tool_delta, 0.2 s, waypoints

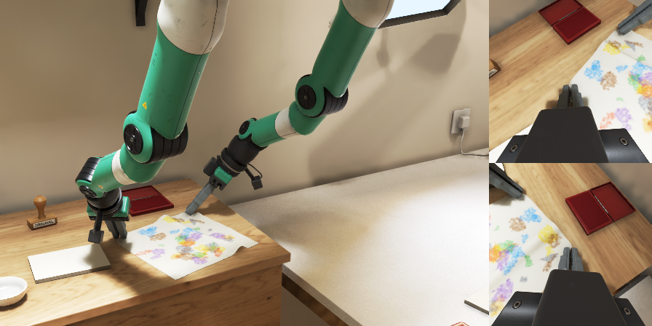R -122 642 1427, -62 78 3, 4 0 100, 4. L -269 642 1292, 3 79 61, 100 0 -5, 5. Base. Camera 1518, 0 34 94, 100 -1 0

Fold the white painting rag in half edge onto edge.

R499499501500500500496 L498501501500500500495 B500500500
